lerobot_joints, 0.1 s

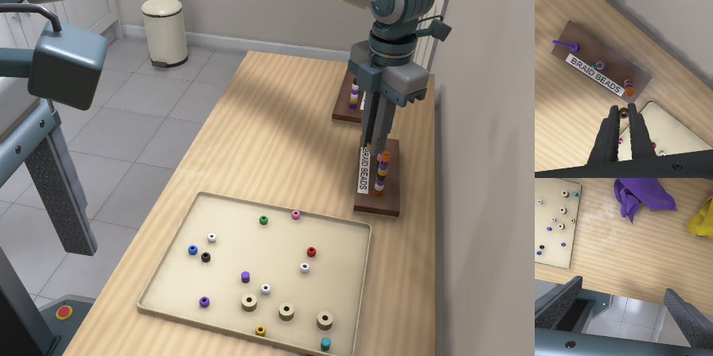R joints 120 57 -89 115 -63 106 -118, 479 -312 369, 0 0 -100, 0 -100 0, 128. L joints 91 30 -89 73 -89 92 -95, 731 216 148, 0 0 -100, 67 -75 0, 14. Torso joints 755. Base. Camera 669 -450 655, -13 72 -68, 98 18 0
{"right_j1.pos": 120.2, "right_j2.pos": 56.6, "right_j3.pos": -89.2, "right_j4.pos": 114.6, "right_j5.pos": -63.5, "right_j6.pos": 106.0, "right_j7.pos": -118.1, "right_grip.pos": 100, "left_j1.pos": 91.2, "left_j2.pos": 29.7, "left_j3.pos": -89.1, "left_j4.pos": 72.7, "left_j5.pos": -89.3, "left_j6.pos": 91.5, "left_j7.pos": -95.2, "left_grip.pos": 11, "t1.pos": 754.5, "forward.pos": 0.0, "left.pos": 0.0, "turn_left.pos": 0.0}

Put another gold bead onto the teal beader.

{"right_j1.pos": 120.2, "right_j2.pos": 56.6, "right_j3.pos": -89.2, "right_j4.pos": 114.5, "right_j5.pos": -63.5, "right_j6.pos": 106.0, "right_j7.pos": -118.1, "right_grip.pos": 100, "left_j1.pos": 92.0, "left_j2.pos": 31.1, "left_j3.pos": -88.8, "left_j4.pos": 64.1, "left_j5.pos": -89.3, "left_j6.pos": 92.6, "left_j7.pos": -111.7, "left_grip.pos": 0, "t1.pos": 754.5, "forward.pos": -0.1, "left.pos": 0.0, "turn_left.pos": 0.0}
